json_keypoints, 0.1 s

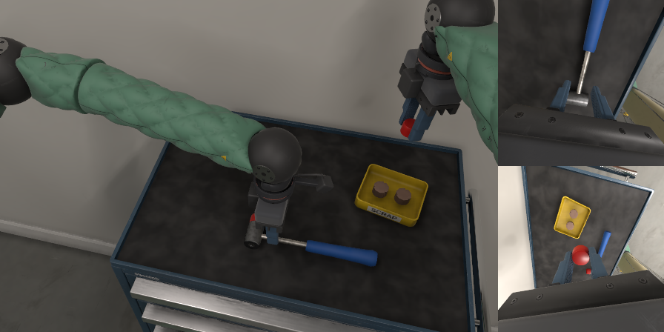R 797 -442 249, -6 3 -100, -85 -53 3, 29. L 637 -260 56, 0 -6 -100, -99 -14 1, 39. Camera 177 -386 817, 59 23 -77, 36 -93 0
{"right": {"points": [804.1, -445.7, 369.1, 817.9, -428.7, 248.6, 776.2, -454.8, 250.2]}, "left": {"points": [637.1, -253.2, 175.7, 608.0, -264.2, 56.1, 666.7, -256.1, 55.8]}}

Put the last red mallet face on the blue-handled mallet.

{"right": {"points": [803.6, -448.3, 371.9, 810.1, -441.3, 251.8, 793.3, -452.7, 252.0]}, "left": {"points": [637.2, -261.4, 173.1, 603.5, -268.0, 53.2, 670.6, -258.7, 53.0]}}
